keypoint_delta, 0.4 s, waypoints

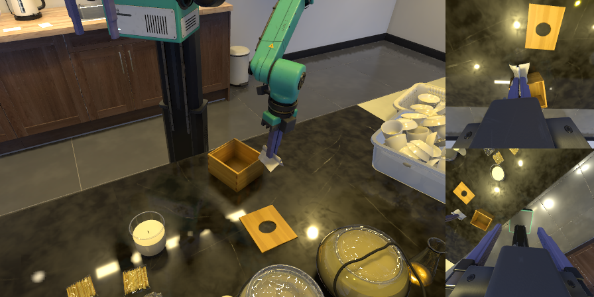R -275 207 682, 0 100 0, -95 0 31, 80. L 131 522 650, -6 100 7, -82 -1 -57, 3. Camera 673, 0 62 79, 100 0 0

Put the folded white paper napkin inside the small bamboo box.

R500500501500499499500499499 L416519576484498509486498520
